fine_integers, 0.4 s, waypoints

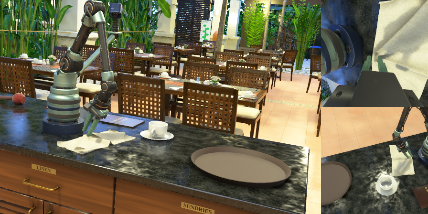R 147 -39 30, -45 12 -88, 86 -20 -47, 20. Camera 968 -1354 492, -35 91 -21, 92 37 8
14714,-3915,3005,-21379,-16827,4084,1999

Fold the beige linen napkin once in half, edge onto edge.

14624,-3888,4631,-21391,-16813,4118,1999
